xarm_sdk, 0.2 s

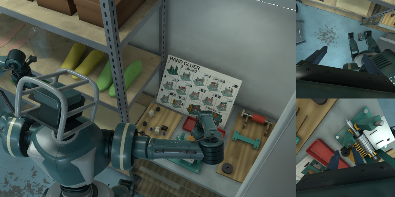R 297 -528 91, 1 0 -100, -66 75 -1, 39. L 229 221 432, 0 0 -100, -34 -94 0, 110. Base. Camera -501 -402 1421, 61 10 -79, 14 -99 -2
right.set_servo_cartesian([297.2, -527.5, 91.4, -179.4, 0.6, -138.7])
right.set_gripper_position(303)
left.set_servo_cartesian([229.1, 221.4, 431.9, 180.0, 0.2, -19.9])
left.set_gripper_position(850)
base.move(0.0, 0.0, 0.0)

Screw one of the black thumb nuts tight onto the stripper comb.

right.set_servo_cartesian([297.4, -527.4, 91.4, -179.4, 0.6, -138.7])
right.set_gripper_position(272)
base.move(-0.1, -0.2, 0.0)
